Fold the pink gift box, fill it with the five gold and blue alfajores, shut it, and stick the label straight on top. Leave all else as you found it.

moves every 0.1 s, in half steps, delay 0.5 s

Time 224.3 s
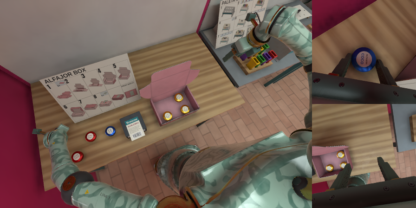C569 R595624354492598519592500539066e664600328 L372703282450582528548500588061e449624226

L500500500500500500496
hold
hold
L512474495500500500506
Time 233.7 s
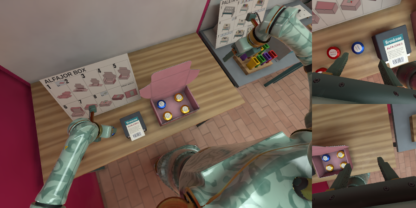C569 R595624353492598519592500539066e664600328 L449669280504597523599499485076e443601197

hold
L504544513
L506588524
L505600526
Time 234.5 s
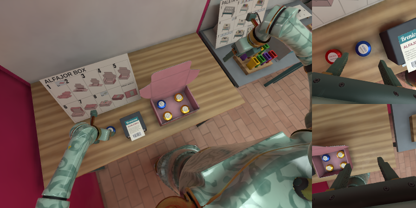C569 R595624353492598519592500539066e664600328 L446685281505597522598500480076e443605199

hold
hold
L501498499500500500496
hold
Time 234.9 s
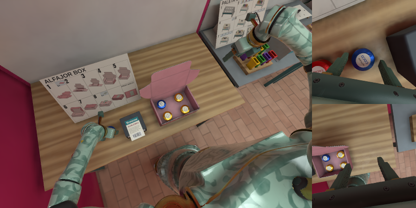C569 R595624354492598519592500539066e664600328 L446702285505598521598499480076e444615208

hold
L500498500500500500496
hold
L500500500501500499496
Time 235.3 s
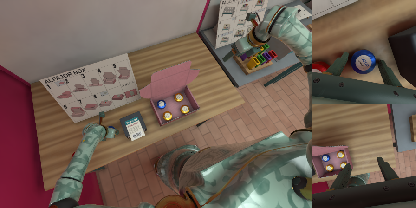C569 R595624354492598519592500539066e664600328 L446704285505597522598500480076e444616209

hold
L501500499500500500496
L501498499
L500498500500500500496
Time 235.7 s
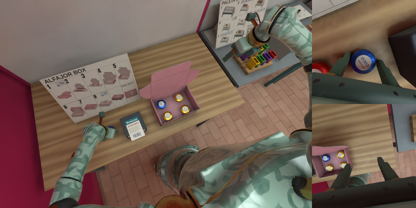C569 R595624354492598519592500539066e664600328 L446704285505598522598500480068e444616209

hold
L500498500500500500496
hold
L501500499500500500496
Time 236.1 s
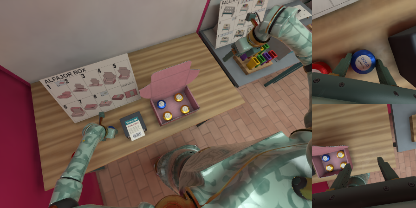C569 R595624354492598519592500539066e664600328 L446704285505597522598499480060e444616209

hold
L501500499500500500506
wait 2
L500474494
L499448490
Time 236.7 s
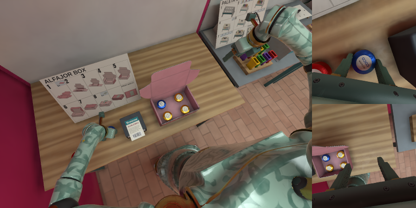C569 R595624354492598519592500539066e664600328 L446704285505597522598499480055e444616209

L499426487
L505416485
L517408489500504500500
L533410497500508500500
L559428511499510499500
L583448525499514499500
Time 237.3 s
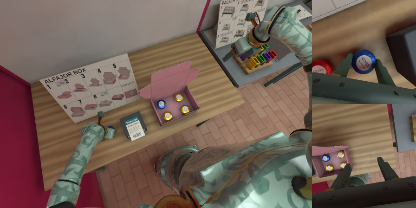C569 R595624354492598519592500539066e664600328 L446699284505597522598500480055e444613207

L592468535500520500500
L596480539501524499500
L598486538501526499500
L596488536503528497500
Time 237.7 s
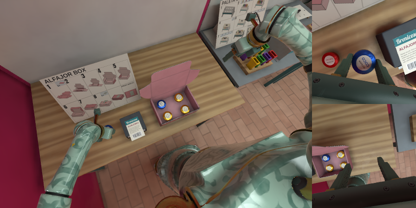C569 R595624354492598519592500539066e664600328 L449680282505597522597500477055e443605200

L596492536503530497500e509518568
L598496538503532497500e514516577
L598496538504528499500e520520577
L596494536503524497500
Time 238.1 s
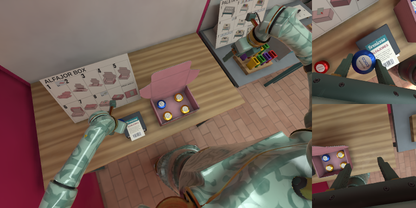C569 R595624354492598519592500539066e664600328 L468672289508597521593500464055e442608208

L596492536503522497500
L597492541503520497500
L597488543501516499500
L594480546501516499500
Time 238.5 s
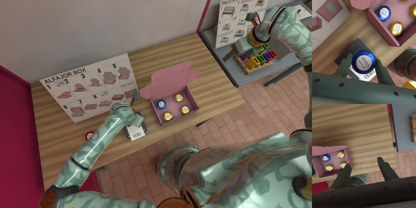C569 R595624354492598519592500539066e664600328 L489671297514597520583499444055e444612223

L593478548503516497500
L589486549503516497500
L580510548501516499500
L566536542501514499500
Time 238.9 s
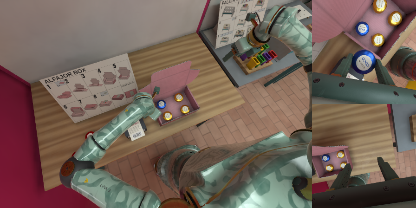C569 R595624354492598519592500539066e664600328 L510670305519596519573500431055e451616241

L543558526501508499500
L519564509503504500500
L506542500
hold
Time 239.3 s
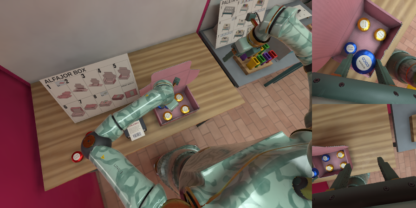C569 R595624354492598519592500539066e664600328 L530666316522596518564499423055e462617259

hold
hold
L499500499
hold
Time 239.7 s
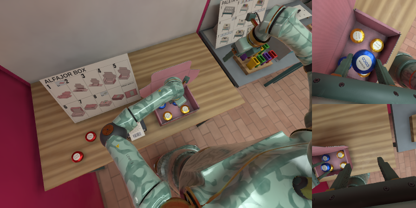C569 R595624354492598519592500539066e664600328 L540677322524596516558499418055e472624265

L497500500
hold
L499500499
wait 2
L499530501
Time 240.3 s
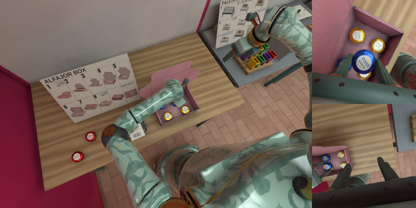C569 R595624354492598519592500539066e664600328 L540679322524596517558500418055e473625265

L498562504
L501574504
L500568503501500499500
L499562501
L497554500
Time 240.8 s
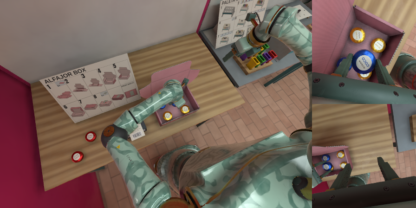C569 R595624354492598519592500539066e664600328 L540679322524596517558500418055e472625265

L499540499
L500526497
L501512499
L500504500500500500515
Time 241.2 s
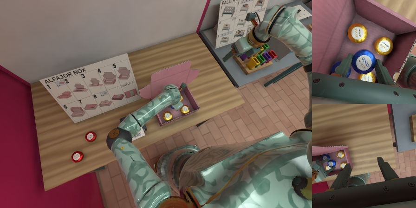C569 R595624354492598519592500539066e664600328 L540693323524596516558499418055e476633262

L500500500500500500511
hold
hold
hold
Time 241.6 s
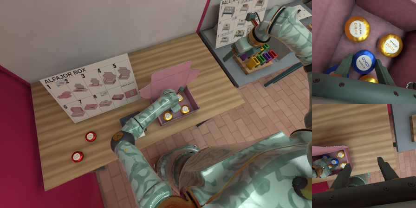C569 R595624354492598519592500539066e664600328 L540702323524596517558500418055e478637261

hold
hold
hold
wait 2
R491498505506486503490 L501460499
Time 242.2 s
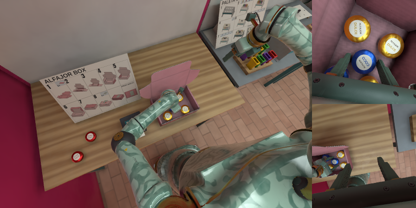C569 R595624354492598519592500539066e664600328 L540703323524596517558500418066e478637261

R481500515512472508484 L502420496
R478502518515466511500 L500400494
R478506518515468511500 L500398494500500500503
R480510516514468512500 L499394499
R480514516511468512500e488562490 L497394500499502499496
R480514516512468513500 L494394500500502497500
R477516516512466513500 L493392501502502496496
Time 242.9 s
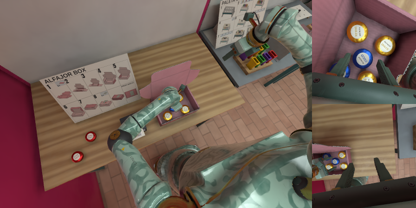C569 R592624356486596523586501551050e663603328 L540692322524596517558500418066e476634262

R475516515511466515500 L490390501502502496500
R478514515511468515500 L489390502502502496496
R480512516511468515500 L490392504502502496500
R478510515509468516500e471548486 L491394502503502494496
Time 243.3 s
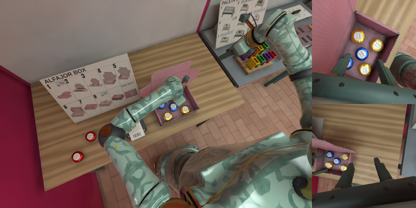C569 R588626359471592526571502571050e661614327 L539670322525595517557500418065e471622265

R478510515508468514500e467544487 L484396504505502493500
R478508515506468516500 L470402506506504489496
R477504516506468516500 L450426511511506482500
R477504516505468517500 L433458516517508474495
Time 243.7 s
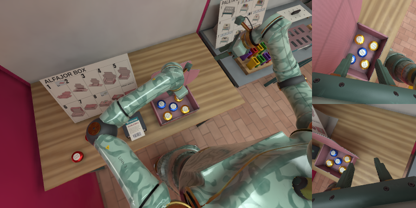C569 R583630363456586524551502586050e658627323 L537647322528594519556500417057e467608266

R475502515505466517500 L423484520518510470500e461556443
R477500513504468516500 L421498518518510470500e468562442
R481500515502468517500 L421502518518510470500e475556447
R482504513501468518500 L423502517515510469500e485546457
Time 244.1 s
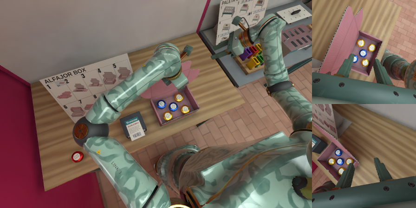C569 R578632366441579515528503596050e651635321 L532626324535591522554500416049e463597265

R480512513499468517500 L424510515514510468500
R478522515498468515500 L427520516511508468500
R480546513494470514500 L436546516501506469500
R482570513488474511500 L447562513493506471500
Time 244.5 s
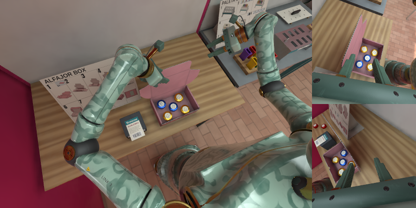C569 R573632370429571501503502600050e644638321 L516623328555578530548499412044e455606253

R485586514486476508500 L474546507492504483500
R487586512486480505500 L493516501497500494500
R493558504491488502500 L501500499
R499522499497496500500
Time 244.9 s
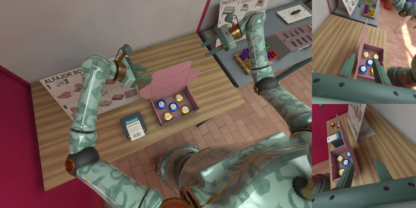C569 R569636373423561481478503598050e637636323 L499626331574559532542497409044e453615245

hold
hold
hold
hold
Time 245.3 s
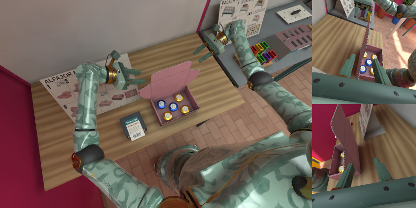C569 R565654376424553462461511591050e627631326 L494634333581552528539489408044e455620246

hold
hold
hold
hold
R488538484 L533518513500500500497
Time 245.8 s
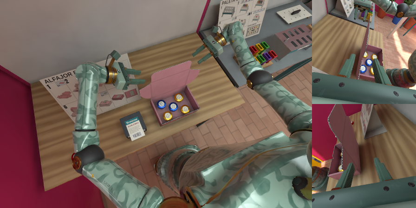C569 R565655375425553461461511591050e625629327 L494633333581552528539489409044e455620246

R476570471 L566534524500500500495
R480554478 L571538524
R493518493 L562532519
L554528518
L549524515
L529516508
L510504502500500500503
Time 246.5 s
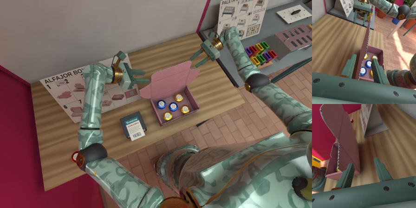C569 R563662372425553461461511591050e624634324 L501637335581552528539488409039e458623249

hold
L501498499500500500488
hold
hold
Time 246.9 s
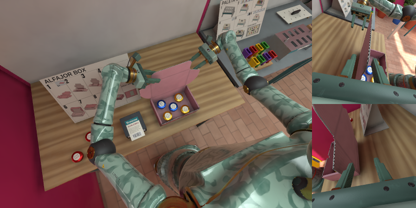C569 R562665372425553461461511591050e623635324 L513644339581552527539488408039e463627253

hold
L499498499500500500470
hold
hold
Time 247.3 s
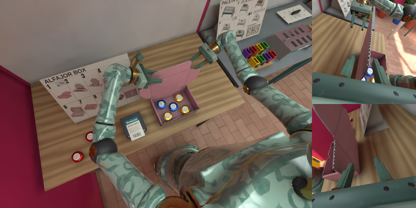C569 R562665372425553461461511591050e623635324 L514644340581552527539488409037e463628253

hold
R500500494
R508498476
R513496455
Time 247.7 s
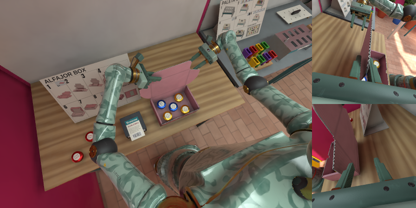C569 R562665372425553461461511591050e623635324 L514644340581552527539488409002e463628253

R512494442
R504492439
R490494442
R472494447
R459494456
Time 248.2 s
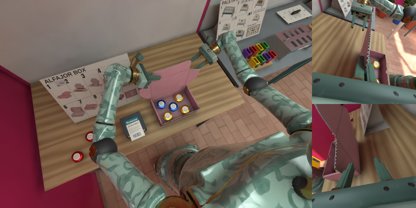C569 R562665370425553461461511591050e625638322 L514644340581552527539488409002e463628253

R450496467499500501492
R447496484
R449494498501500501470
R465494503
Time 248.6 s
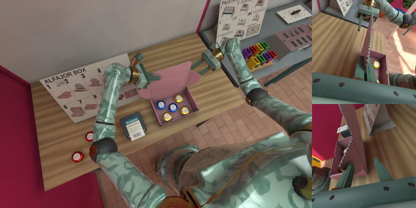C569 R563664358425554462461511592050e633648314 L514644339581552526537488408002e463628254

R486498502
hold
hold
hold
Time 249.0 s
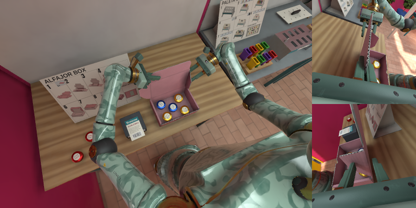C569 R554663351425553461461511591042e629651311 L514644340581552527538488408002e463628253

R500500500500500500488
hold
hold
hold
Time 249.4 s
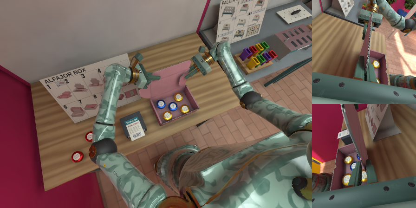C569 R549662352425553461461511591012e625650312 L514644340580552528539488409002e463628253

hold
hold
Re511498503
Re529490514
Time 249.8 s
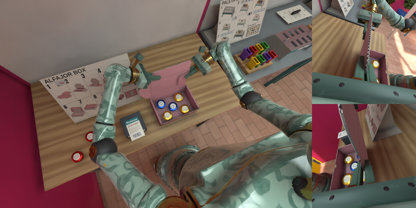C569 R550663352425553461460511591006e625650312 L514644340581552527539488408002e463628253

Re542482519
Re544476522
Re542472521
Re539470524
Re533472521
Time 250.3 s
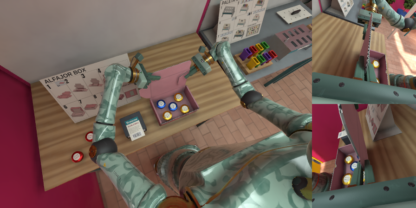C569 R550663352425553461460510591006e626649312 L514644340581552527539488408002e463628253

hold
hold
hold
L503500500500500500528
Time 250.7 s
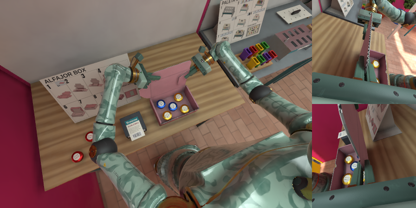C569 R549663352425553461460510591006e635644317 L514644340581552527538488408002e463628253

hold
L501500499
hold
L486492494500498500509
L454476483
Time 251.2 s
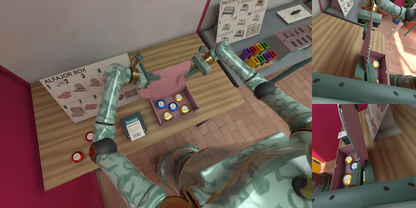C569 R549663352425553461460511591006e639641320 L514644340581552527538488408002e463628253

L428470472500500500505
L421488464
L429520459
L442552455
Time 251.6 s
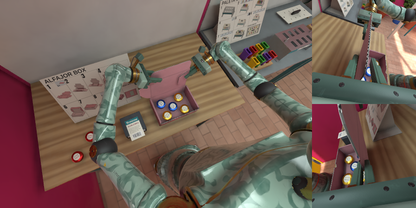C569 R549663352425553461460511591006e639641320 L514644340581552527538488408030e463628253

L462570462
L485578478
L508570485
L524554475
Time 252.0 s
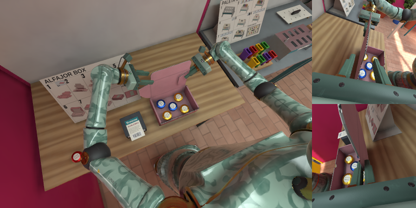C569 R550663352425553461460511591006e639641319 L502640335581552528539488409044e458625248

L533532464
L537514455
L548502455
L559496467e493502471
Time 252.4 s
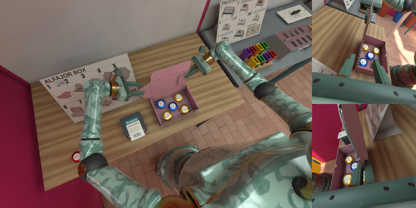C569 R550663352425553461460511591006e639641319 L493654327581552528539488409044e457630240

L567496484
L566498507
L563500527
L551500543
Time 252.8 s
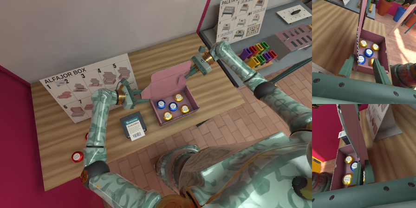C569 R550663352425553460459510590006e639641320 L499662321580552528539489409045e457635232

L536502551
L521502549
L508502539
L502500520
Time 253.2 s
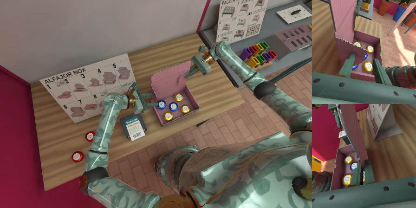C569 R550663352426553460458510590006e638641320 L511662317580553528540489409045e457637230

L495494491500498500497
R497500497500500500500 L477486448499496501500
L453474426496488501490
L433460436490478504500
